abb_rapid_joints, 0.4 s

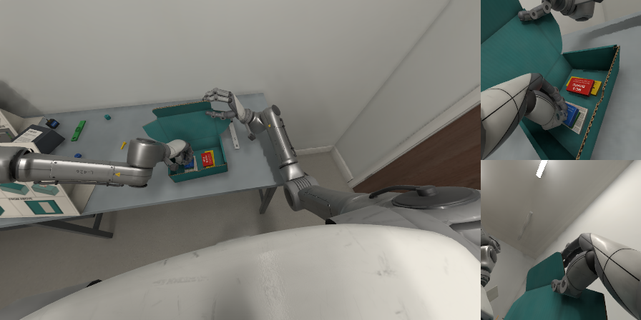R joints 25 6 3 82 130 -69 -79, 626 -12 238, 14 99 1, 9 -2 100, 36, tips 14 25 133, 24 78 135, 6 78 135, -11 74 131. L joints 69 57 -109 121 11 -42 87, 536 121 49, 0 0 -100, -82 58 0, 0, tips 18 -45 132, 24 -58 133, 6 -62 133, -11 -65 131. Torso joints 785. Base. Head -13 58. Camera 121 -15 649, 52 -12 -85, -23 -97 0
T_ROB_R: MoveAbsJ [24.5,6.0,3.4,82.1,130.4,-68.7,-79.3], vmax, fine, tool0;
T_ROB_R: g_MoveTo 36.4;
T_ROB_R: Set_thumb [14.5,25.4,133.4];
T_ROB_R: Set_index [23.7,77.9,134.9];
T_ROB_R: Set_middle [6.2,78.1,134.9];
T_ROB_R: Set_ring [-11.2,74.5,131.3];
T_ROB_L: MoveAbsJ [69.0,57.2,-109.1,121.3,10.6,-41.5,86.8], vmax, fine, tool0;
T_ROB_L: g_MoveTo 0.0;
T_ROB_L: Set_thumb [17.9,-45.5,131.6];
T_ROB_L: Set_index [23.9,-57.8,133.2];
T_ROB_L: Set_middle [6.4,-62.2,133.4];
T_ROB_L: Set_ring [-11.1,-64.8,131.5];
Set_torso [785.0];
Set_base [0.0,0.0,0.0];
Set_head [-13.4,57.7];

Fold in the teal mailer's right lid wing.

T_ROB_R: MoveAbsJ [31.2,7.0,4.8,71.4,133.1,-83.6,-90.3], vmax, fine, tool0;
T_ROB_R: g_MoveTo 19.9;
T_ROB_R: Set_thumb [15.1,36.9,132.0];
T_ROB_R: Set_index [24.0,69.3,134.2];
T_ROB_R: Set_middle [6.2,74.3,134.9];
T_ROB_R: Set_ring [-11.2,73.5,131.3];
T_ROB_L: MoveAbsJ [68.5,57.0,-109.1,120.8,10.3,-41.4,86.8], vmax, fine, tool0;
T_ROB_L: g_MoveTo 6.3;
T_ROB_L: Set_thumb [16.9,-40.5,133.6];
T_ROB_L: Set_index [24.9,-61.8,135.2];
T_ROB_L: Set_middle [6.4,-64.2,135.4];
Set_torso [783.6];
